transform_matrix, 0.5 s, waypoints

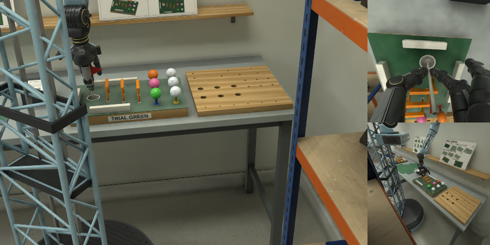R 326 172 76, 11 0 -99, 77 63 8, 1, tips 0 -13 175, 30 95 176, 0 11 178, -30 95 176. Base. Camera -860 -1033 832, 73 48 -50, 53 -85 -3
matrix: -0.631 0.768 0.111 0.326 0.773 0.635 -0.003 0.172 -0.072 0.084 -0.994 0.076; gripper: 0.001; thumb: 0.000 -0.013 0.175; index: 0.030 0.095 0.176; middle: 0.000 0.011 0.178; ring: -0.030 0.095 0.176
base: 0.000 0.000 0.000

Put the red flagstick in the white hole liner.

matrix: -0.631 0.768 0.111 0.327 0.773 0.635 -0.002 0.173 -0.072 0.085 -0.994 0.077; gripper: 0.003; thumb: 0.000 -0.014 0.175; index: 0.030 0.096 0.176; middle: 0.000 0.012 0.178
